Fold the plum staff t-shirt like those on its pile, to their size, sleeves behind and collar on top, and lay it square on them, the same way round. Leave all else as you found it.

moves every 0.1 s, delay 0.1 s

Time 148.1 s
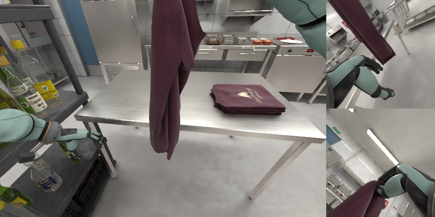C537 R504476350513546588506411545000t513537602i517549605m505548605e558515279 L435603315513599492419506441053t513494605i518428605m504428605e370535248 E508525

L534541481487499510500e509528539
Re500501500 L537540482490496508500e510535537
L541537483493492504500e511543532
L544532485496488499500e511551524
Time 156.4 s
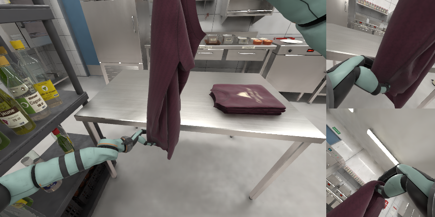C537 R504476350513546588506411545000t513537602i517549605m505548605e558515279 L487622346588548501501501400024t513477603i518442604m504438604e390591276 E508525

Lt500503501
hold
Li500501500m500502500
hold
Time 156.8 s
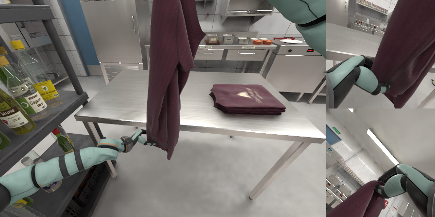C537 R504476350513546588506411545000t513537602i517549605m505548605e558515279 L487622346588548501501501400024t513479604i518443605m504442605e390591276 E508525

hold
hold
Lt500501500
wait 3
Li500499500
hold
hold
L499497499
L498497499m500499500
L498497498i500498501m500498501
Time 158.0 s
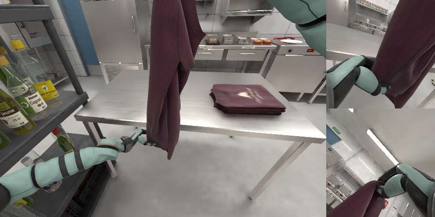C537 R504476350513546588506411545000t513537602i517549605m505548605e558515279 L486622346588548501501501400025t513480604i518443605m504443605e390591276 E508525

L498497498t500498501i500500501m500500501
L498496498t500498500m500501500
L498496498t500492499i500505499m500504499
L498497499t501486497i500509498m500506498
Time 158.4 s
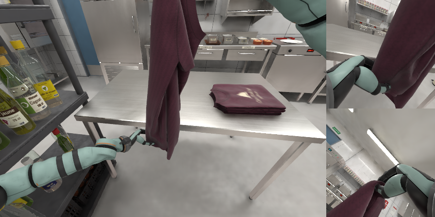C537 R504476350513546588506411545000t513537602i517549605m505548605e558515279 L485621346588548501501501400024t513479604i518442606m504443606e389589276 E508525

L498498499t501487497
Li500506498m500505498
Lt500495499i500504499
Li500503499m500503500
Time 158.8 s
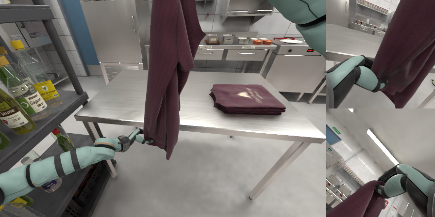C537 R504476350513546588506411545000t513537602i517549605m505548605e558515279 L484621346588548501501501400004t514467602i518451604m504449604e388589276 E508525

Lt500496499i500503499m500503500
Li500504499m500503500
Lt500495498
Lm500503499
Li499504499
Lt500494498i499505499
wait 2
